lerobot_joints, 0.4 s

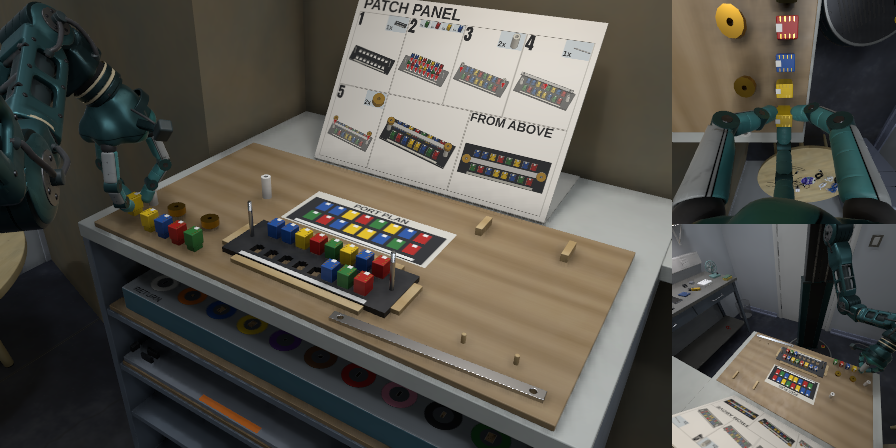R joints -18 33 80 -39 -99 -116, 563 83 53, -1 -1 -100, -53 85 0, 16, tips 0 -18 152, 15 9 151, -11 6 150. Torso joints 709. Base. Camera -178 -289 464, 86 9 -51, 10 -99 0
{"j1.pos": -17.9, "j2.pos": 32.6, "j3.pos": 80.0, "j4.pos": -39.3, "j5.pos": -98.8, "j6.pos": -115.5, "grip.pos": 11, "thumb_x.pos": 0.0, "thumb_y.pos": -17.6, "thumb_z.pos": 151.5, "index_x.pos": 15.5, "index_y.pos": 8.9, "index_z.pos": 151.2, "middle_x.pos": -11.0, "middle_y.pos": 6.3, "middle_z.pos": 149.7, "t1.pos": 709.2, "forward.pos": 0.0, "left.pos": 0.0, "turn_left.pos": 0.0}

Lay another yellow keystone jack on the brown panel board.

{"j1.pos": -17.9, "j2.pos": 31.9, "j3.pos": 76.9, "j4.pos": -38.8, "j5.pos": -95.6, "j6.pos": -112.9, "grip.pos": 0, "thumb_x.pos": 0.0, "thumb_y.pos": -5.7, "thumb_z.pos": 145.6, "index_x.pos": 2.6, "index_y.pos": -2.0, "index_z.pos": 143.1, "middle_x.pos": -4.0, "middle_y.pos": 1.4, "middle_z.pos": 146.1, "t1.pos": 709.2, "forward.pos": 0.0, "left.pos": 0.0, "turn_left.pos": 0.0}
